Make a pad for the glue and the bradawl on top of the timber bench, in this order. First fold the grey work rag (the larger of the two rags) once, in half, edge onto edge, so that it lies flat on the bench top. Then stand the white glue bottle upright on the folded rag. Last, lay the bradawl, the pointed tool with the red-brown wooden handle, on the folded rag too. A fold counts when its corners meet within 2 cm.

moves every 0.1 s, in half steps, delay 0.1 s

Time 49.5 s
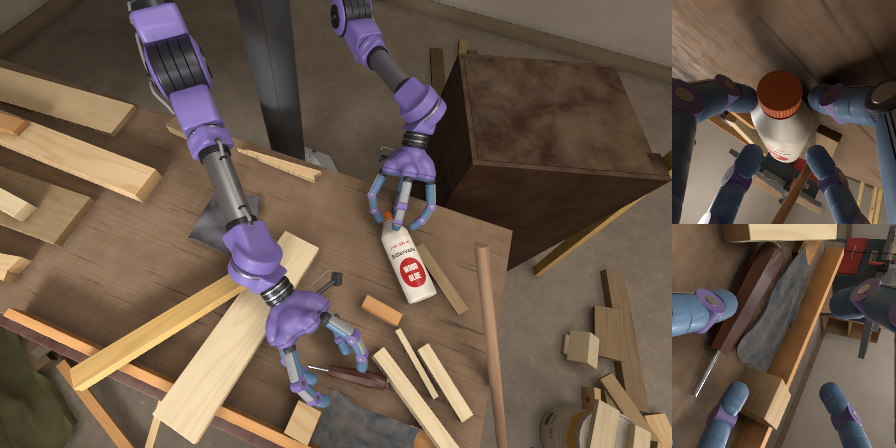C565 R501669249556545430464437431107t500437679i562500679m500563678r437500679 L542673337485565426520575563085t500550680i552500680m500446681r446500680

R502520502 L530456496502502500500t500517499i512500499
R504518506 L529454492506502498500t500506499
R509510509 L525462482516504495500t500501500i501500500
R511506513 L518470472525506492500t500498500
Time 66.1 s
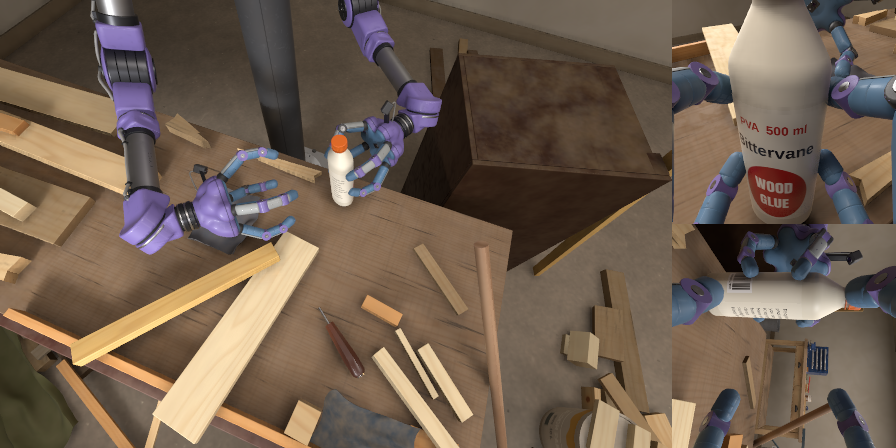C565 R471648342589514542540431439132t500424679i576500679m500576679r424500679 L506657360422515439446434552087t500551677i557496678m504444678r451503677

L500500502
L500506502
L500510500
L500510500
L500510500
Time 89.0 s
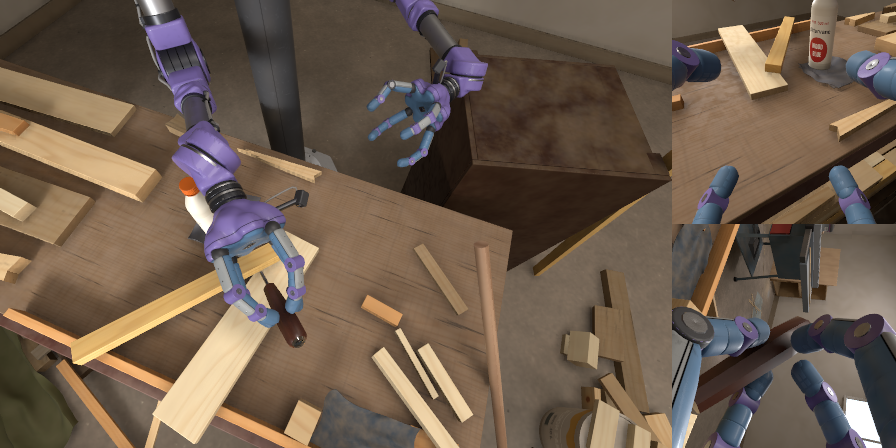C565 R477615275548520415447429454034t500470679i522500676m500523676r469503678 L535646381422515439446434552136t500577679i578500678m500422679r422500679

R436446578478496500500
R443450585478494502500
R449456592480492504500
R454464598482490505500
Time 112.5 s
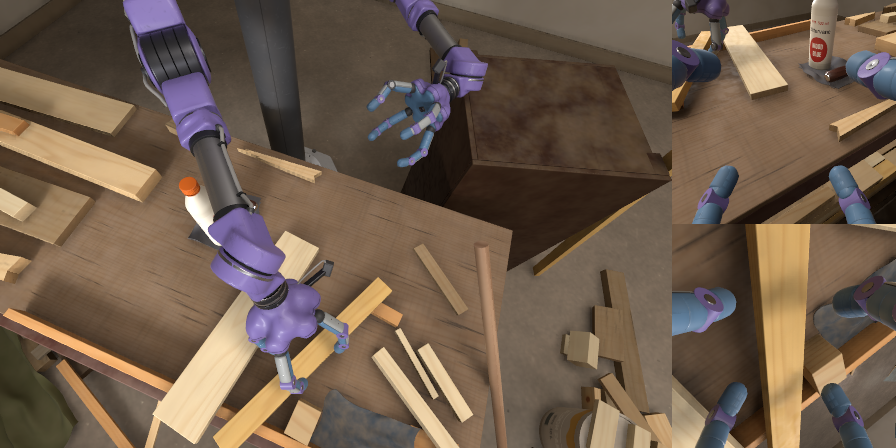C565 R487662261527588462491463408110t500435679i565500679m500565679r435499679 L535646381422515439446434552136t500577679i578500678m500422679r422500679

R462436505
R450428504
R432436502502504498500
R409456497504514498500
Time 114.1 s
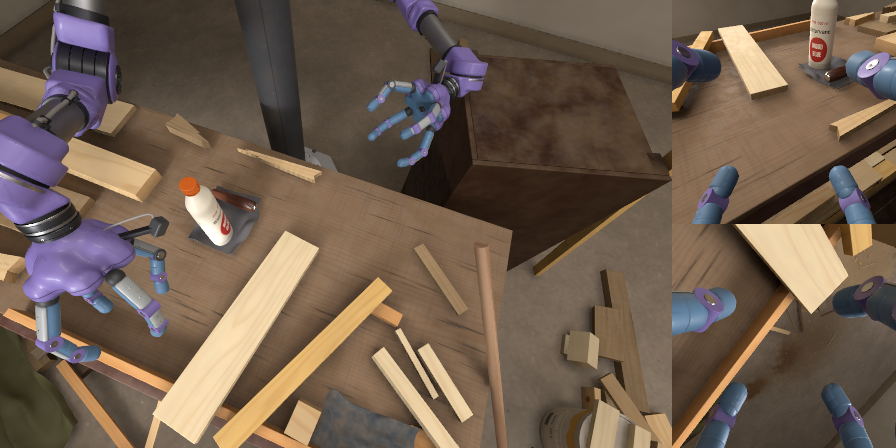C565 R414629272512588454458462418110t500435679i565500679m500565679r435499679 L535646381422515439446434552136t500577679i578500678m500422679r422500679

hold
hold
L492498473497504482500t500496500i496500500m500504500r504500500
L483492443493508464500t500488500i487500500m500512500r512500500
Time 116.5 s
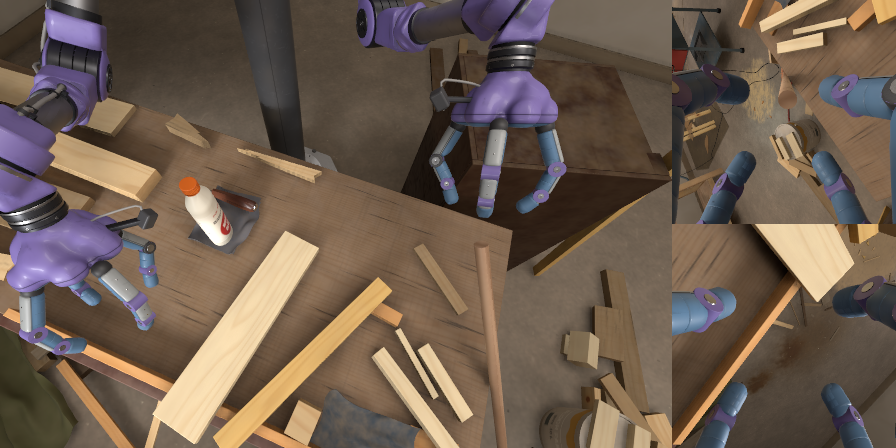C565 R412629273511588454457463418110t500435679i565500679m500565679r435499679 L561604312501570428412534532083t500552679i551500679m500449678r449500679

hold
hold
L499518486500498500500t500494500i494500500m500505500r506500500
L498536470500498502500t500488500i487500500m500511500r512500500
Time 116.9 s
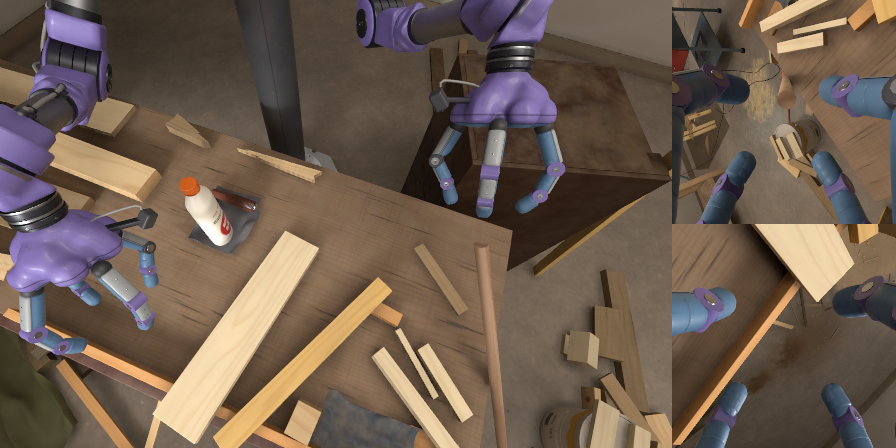C565 R412629273511588454457463418110t500435679i565500679m500565679r435499679 L561604311501570428412535532083t500551679i551500679m500449678r449500679

L499546464500498502500t500488500m500511501r512500500
L503544466498498502500t500497499i496500499m500503500r504500499
L505540467t500490496i486500494m500514495r514500495
L509538469t500497499i495500499m500505499r504500499
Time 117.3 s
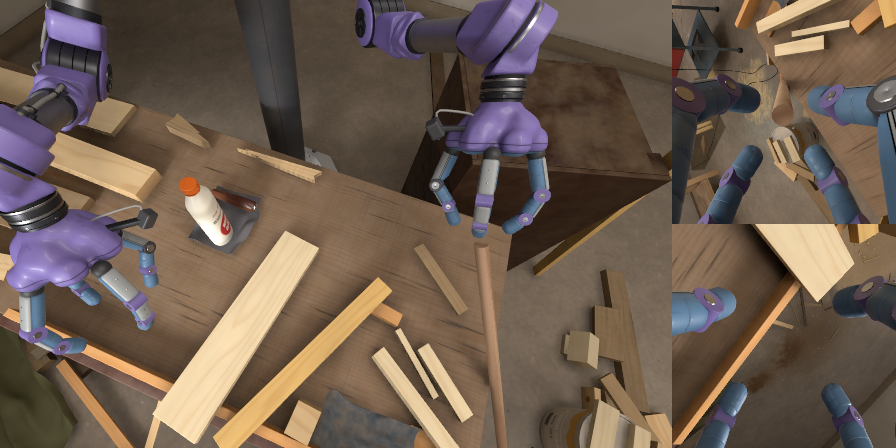C565 R412629273511588454457463418110t500435679i565500679m500565679r435499679 L561613304501570428411533531062t500540678i539500678m500459679r460500678

L512536471t500491497i488500496m500512496r512500496
L514534473t500488496i483500493m500517493r517500493
L516534473t500501501i501500501m500500501r499500501
L514536471t500509504i512500505m500489505r489500505
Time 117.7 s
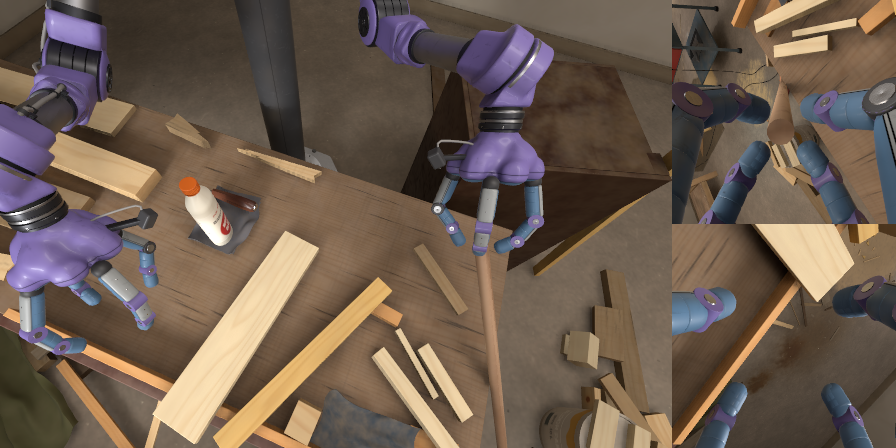C565 R412629273511588454457463418110t500435679i565500679m500565679r435499679 L564621298501569428411533531032t500527674i523500672m500476673r477500672

L514532473t500510504i515500506r486500506
L512528477500498500500
L509518487i503500501
hold
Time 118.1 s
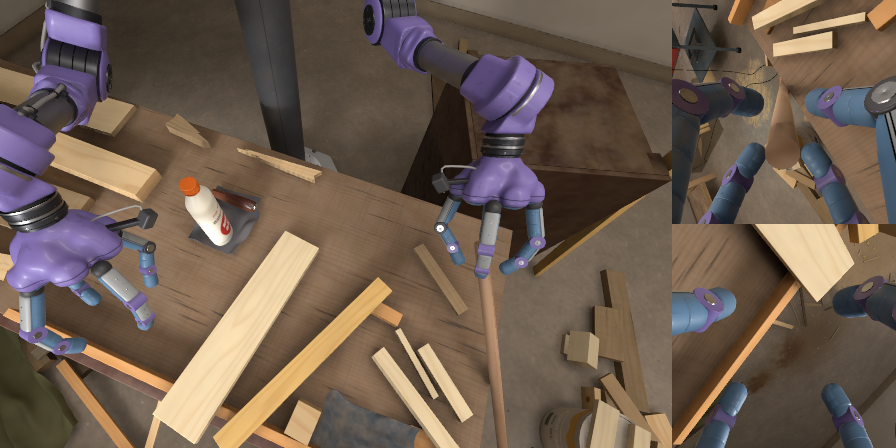C565 R412629273511588454457463418110t500435679i565500679m500565679r435499679 L566627292501570428410533530056t500538679i537500679m500462679r463500679

hold
hold
hold
Lt500495500i495500500m500505500r505500500
hold
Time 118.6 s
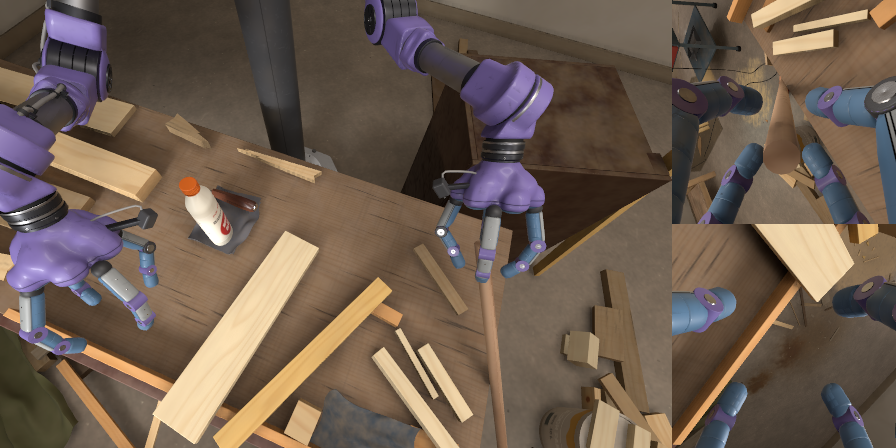C565 R412629273511588454457463418110t500435679i565500679m500565679r435499679 L566627292501570428410533530054t500537679i537500679m500463679r463500679

Lt500495500i495500500m500505500r505500500
Lt500495500i495500500m500505500r505500500
Lt500495500i495500500m500505500r505500500
Lt500495500i495500500m500505500r505500500
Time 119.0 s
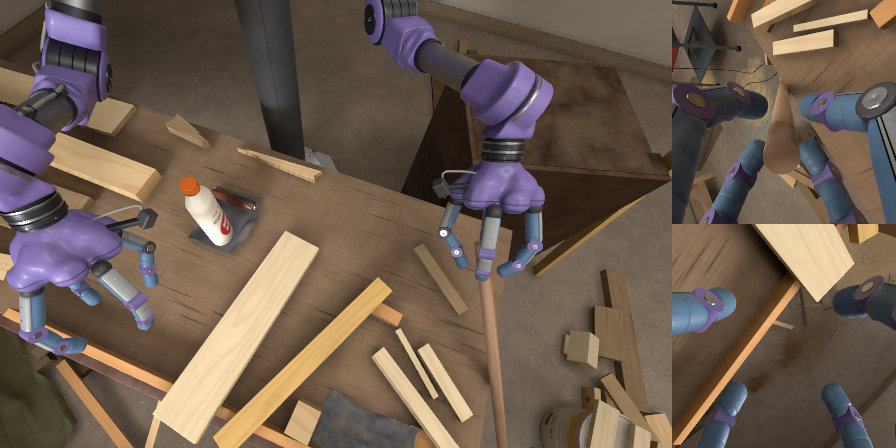C565 R412629273511588454457463418110t500435679i565500679m500565679r435499679 L566627292501570428410533530039t500529679i529500679m500470679r471500679

Lt500495500i495500500m500505500r505500500
Lt500495500i495500500m500505500r505500500
Lt500495500i495500500m500505500r505500500
Lt500495500i494500500m500505500r505500500
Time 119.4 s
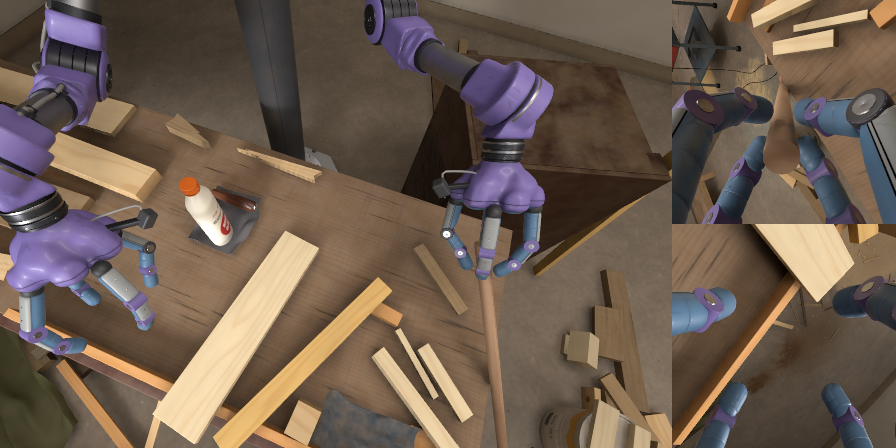C565 R412629273511588454457463418110t500435679i565500679m500565679r435499679 L566627292501570428410533530028t500523679i524500679m500475679r476500679

Lt500495500i494500500m500506500r506500500
Lt500495500i494500500m500501500r506500500
Lt500495500i499500499m500500499r506500499
Lt500498498i495500497m500507497r505500497
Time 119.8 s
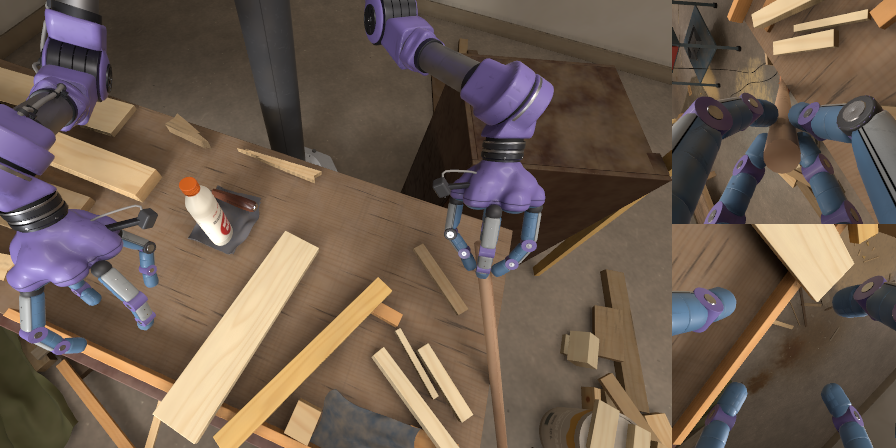C565 R412629273511588454457463418110t500435679i565500679m500565679r435499679 L566627292501570428410533530021t500518679i521500679m500478679r480500679

Lt500495496i489500494m500513494r509500494
Lt500495496i488500494r510500494
hold
Lt500493497i488499494m500513494r511499494
Lt500492496i486499493m500514493r512499493
Lm500515493r513499493
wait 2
L510496501500502500500
L525494506500504500500
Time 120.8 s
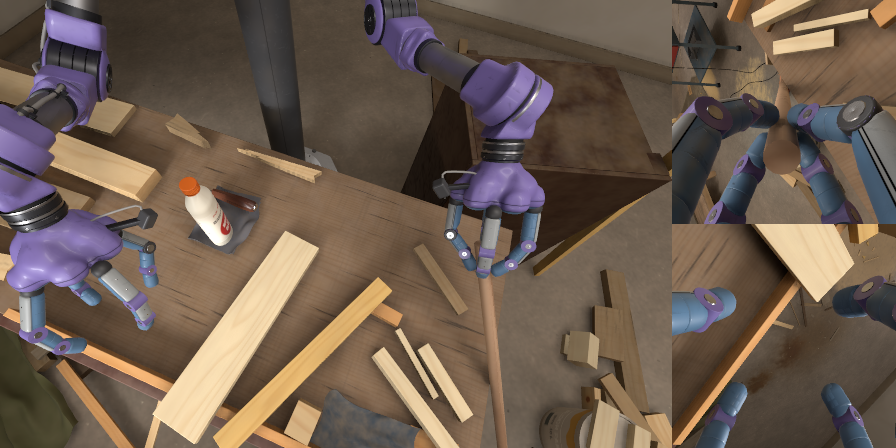C565 R412629273511588454457463418110t500435679i565500679m500565679r435499679 L567627292501570428411533530019t500518678i519500679m500479679r481501679

L536500517500506500500
L539512531498506500500
L539522539498506500500
L540524541498508500500
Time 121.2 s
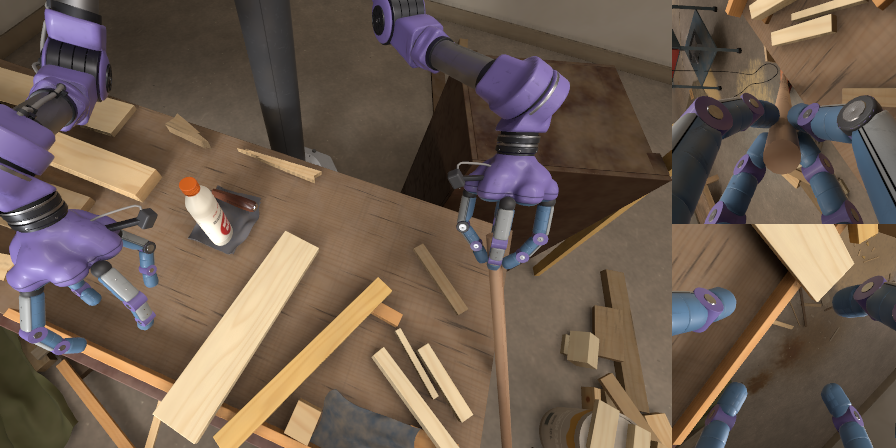C565 R412628273511588454457463418110t500435679i565500679m500565679r435499679 L576629299498569427412534534019t500518678i519501679m500479679r481501679

L540528541498508500500
L542530543496506498500
L540532545496506498500
L540534545496506500500
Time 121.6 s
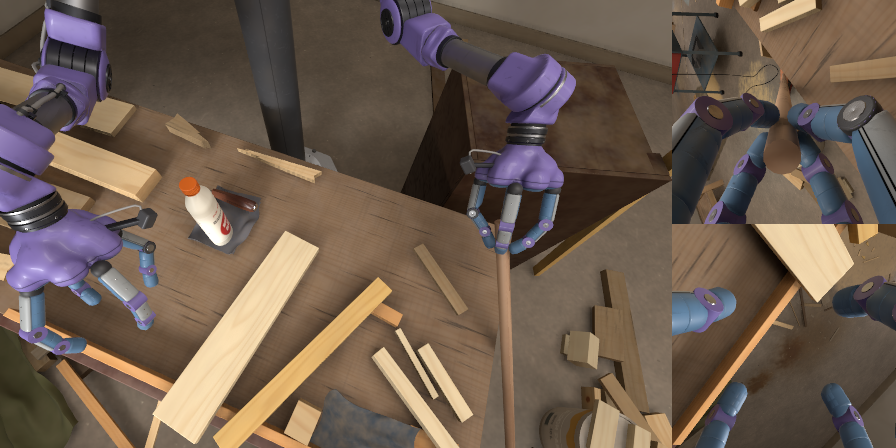C565 R412629273511588454457463418110t500435679i565500679m500565679r435499679 L583635307496567426414535537019t500518678i519501679m500479679r481501679

L538532543496506500500
L538534541496506498500
L533532537498506498500
L527528534498506500500
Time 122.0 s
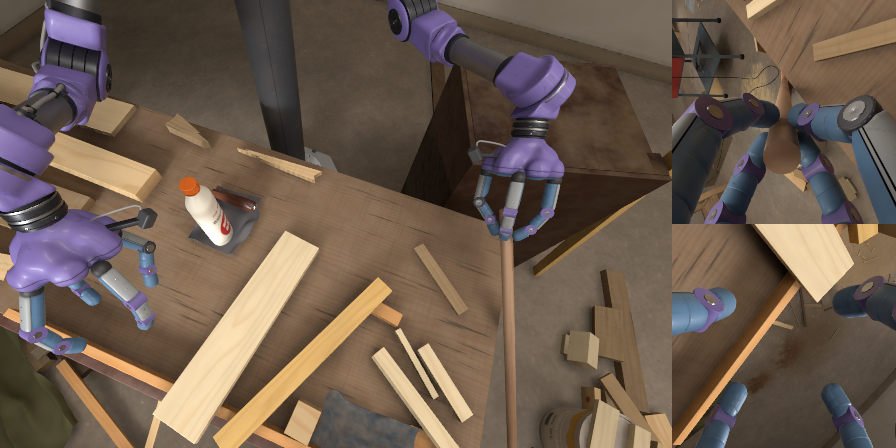C565 R412629273511588454457463418110t500435679i565500679m500565679r435499679 L590641316493565425416537540019t500518678i519501679m500479679r481501679

L520526528496504500500
L514526525t500491495i486499492m500513493r512497493
L506524520
L497520514498502500500
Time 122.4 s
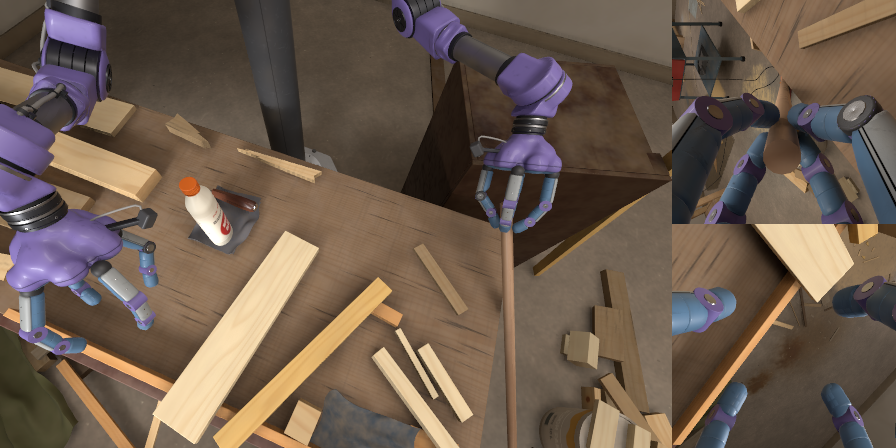C565 R412629273511588454457463418110t500435679i565500679m500565679r435499679 L593646322492564424417538540019t500518678i519501679m500479679r481501678

hold
L498504500500500500500
hold
hold
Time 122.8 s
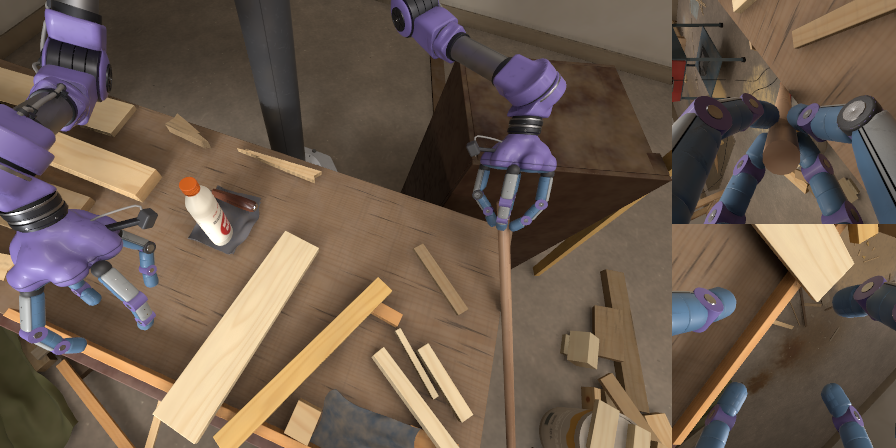C565 R412629273511588454457463418110t500435679i565500679m500565679r435499679 L592647323492564423417538540019t500518678i519500679m500479679r481500678

L500504500500500500500t500494497i489499495m500511495r509499496
Lt500498499i496500499m500504499r503500499
Lt500501500i501500500m500499500r499500500
Lt500503500i503500500m500497500r497500500
Lt500505499i505500499m500495499r495500499
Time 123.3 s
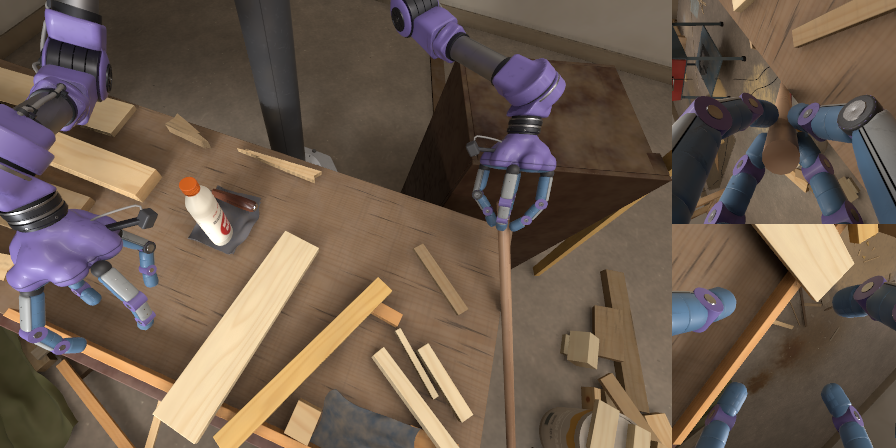C565 R412629273511588454457463418110t500435679i565500679m500565679r435499679 L593647323492563423417539540023t500519678i522500679m501477680r479500678

L498500498t500517500i517500499m500484499r483500500
Lt500521500i524500499m499473498r476500500
Lt500519501i519500500m499481500r481500501
Lm500491501
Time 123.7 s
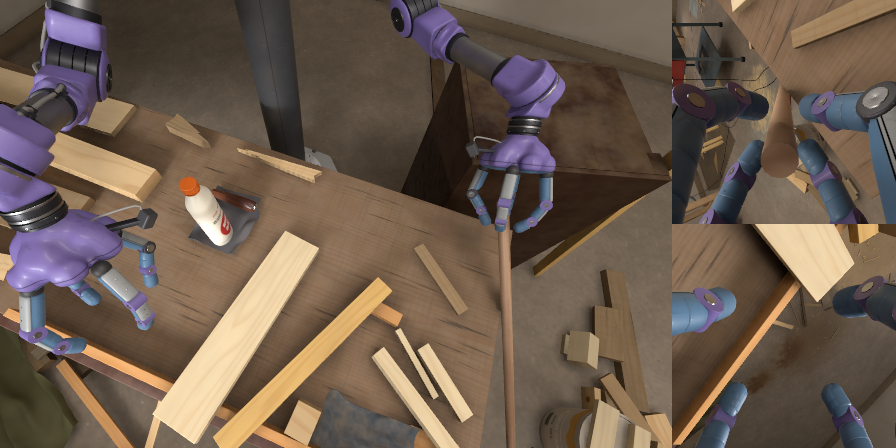C565 R412629273511588454457463418110t500435679i565500679m500565679r435499679 L592647322492564423417538540061t500538678i540500678m500458678r461501678

hold
Lm500501500
Lt500501500m500501500
hold
L500498500
hold
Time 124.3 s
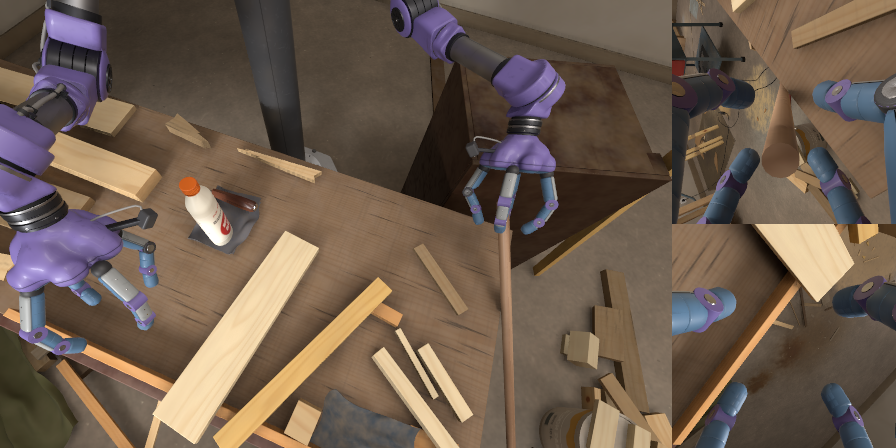C565 R412629273511588454457463418110t500435679i565500679m500565679r435499679 L592647322492564423417538540072t500546679i546500679m500454679r455501679

hold
hold
hold
L500498500
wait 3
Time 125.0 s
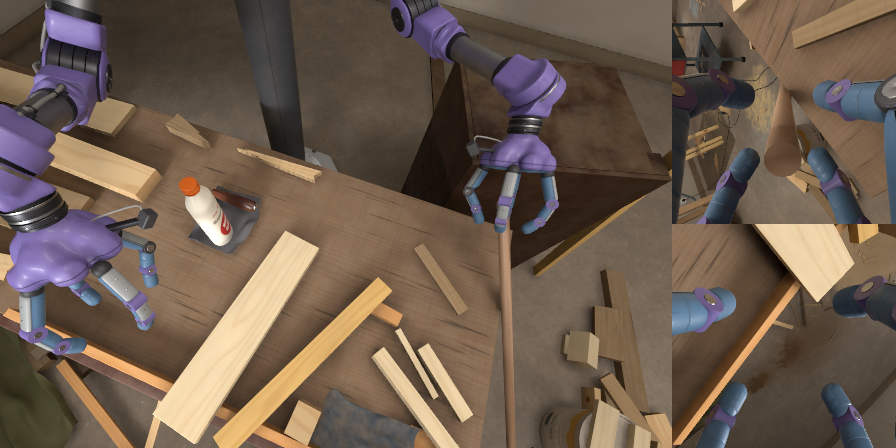C565 R412629273511588454457463418110t500435679i565500679m500565679r435499679 L592647322492564423417538540072t500546679i546500679m500454679r455501679

L496484518
L491466537
L488456549
L486456549
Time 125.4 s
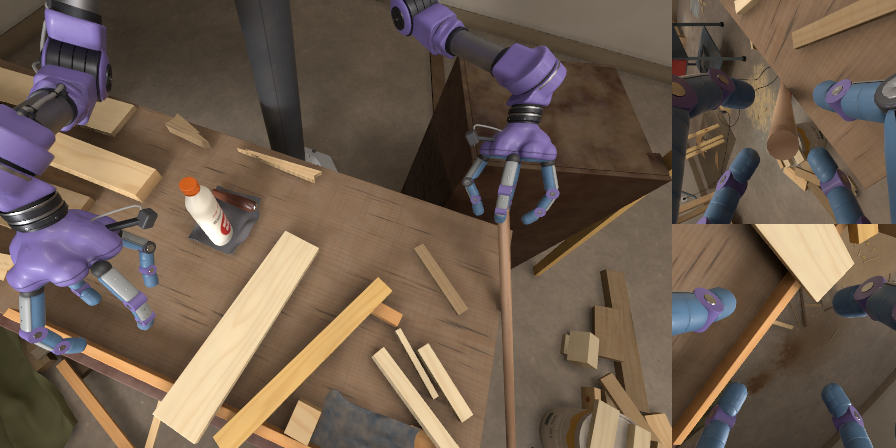C565 R412629273511588454457463418110t500435679i565500679m500565679r435499679 L590640330493563423417539540072t500546679i546500679m500454679r455501679

L486454549
L486452549
L488448553
L491440559
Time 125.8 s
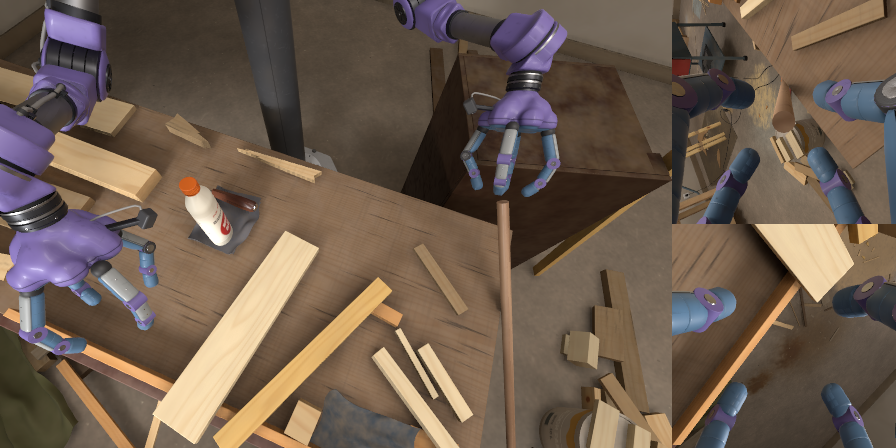C565 R412629273511588454457463418110t500435679i565500679m500565679r435499679 L588630340493563423417539540072t500546679i546500679m500454679r455501679

L491434565
L491436565
L493444555
L494456543
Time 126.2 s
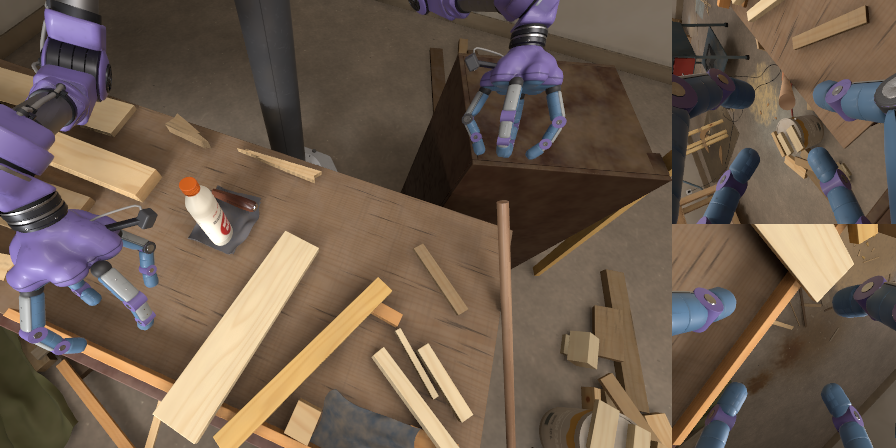C565 R412628273511588454457463418110t500435679i565500679m500565679r435499679 L586617353493563423417539540072t500546679i546500679m500454679r455501679

L496476522
hold
hold
L502500500
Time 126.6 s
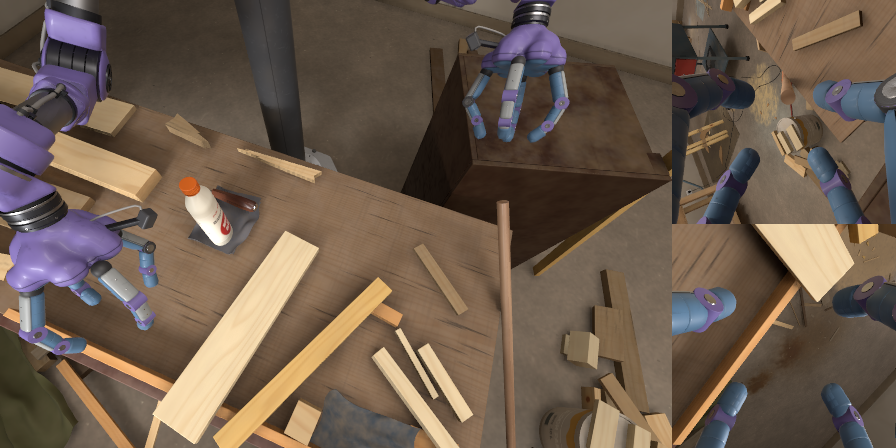C565 R412629273511588454457463418110t500435679i565500679m500565679r435499679 L585614355492564423417538540072t500546679i546500679m500454679r455501679

hold
hold
hold
hold
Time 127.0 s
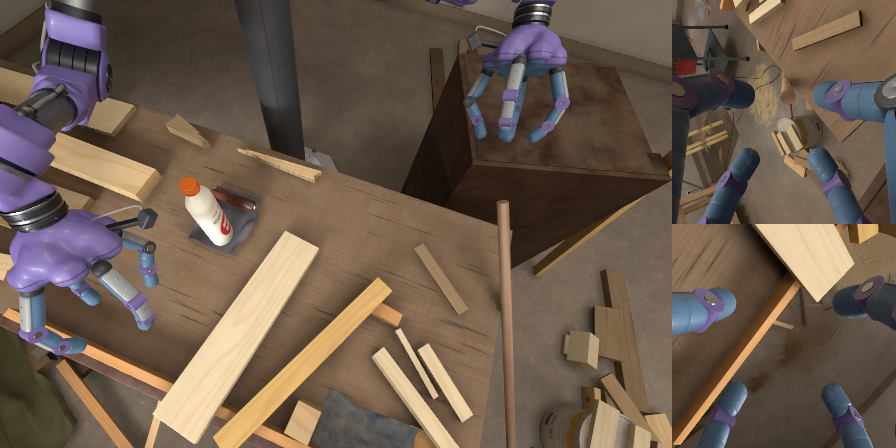C565 R412629273511588454457463418110t500435679i565500679m500565679r435499679 L585614356492564423417538540072t500546679i546500679m500454679r455501679

hold
hold
hold
hold
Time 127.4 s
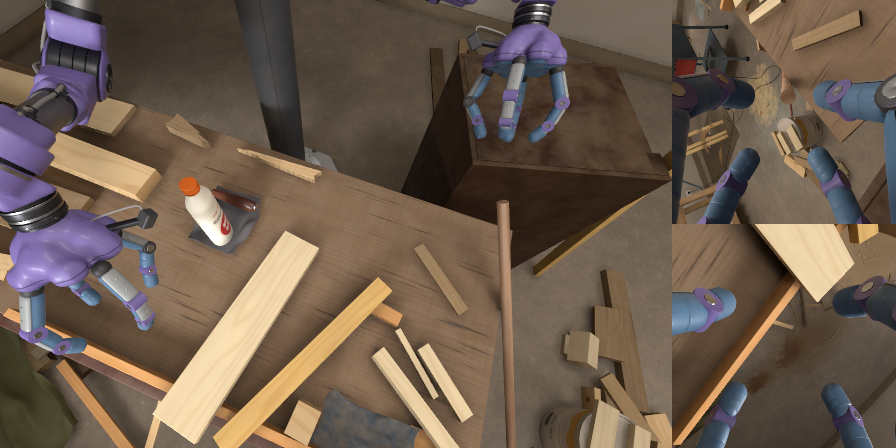C565 R412629273511588454457463418110t500435679i565500679m500565679r435499679 L585614356492564423417538540072t500546679i546500679m500454679r455501679

done
